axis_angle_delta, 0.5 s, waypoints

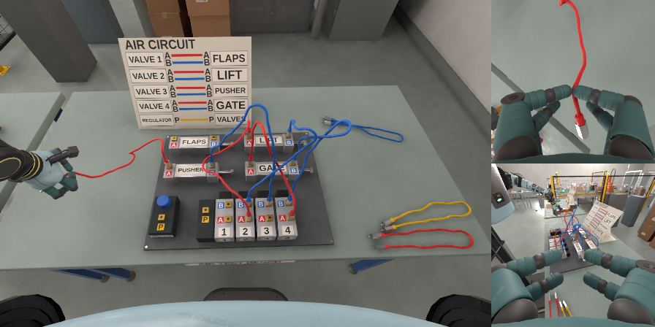R 369 -460 1183, 23 94 -26, 97 -23 0, 25, tips 19 -21 109, 19 21 109, -19 21 109, -19 -21 109. L 425 473 949, 36 15 -92, -78 -50 -39, 1, tips 19 7 110, 19 -9 111, -19 -28 131, -19 29 131. Base. Head 0 57. Camera 122 -1 1478, 54 0 -84, 0 -100 0

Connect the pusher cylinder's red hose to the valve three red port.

right position: 0.0 0.0 0.0; rotation: -0.41 -0.88 0.25 0.1; gripper: 2.6; thumb: 0.0 0.0 0.0; index: 0.0 0.1 0.0; middle: 0.0 0.1 0.0; ring: 0.0 -0.1 0.0
left position: -3.0 -0.2 -5.8; rotation: -0.68 0.64 -0.36 24.4; gripper: 0.0; thumb: 0.0 -0.4 -0.3; index: 0.0 0.9 -0.6; middle: 0.0 0.0 0.0; ring: 0.0 0.0 0.0
base: 0.0 0.0 0.0
head: -0.1 -0.1
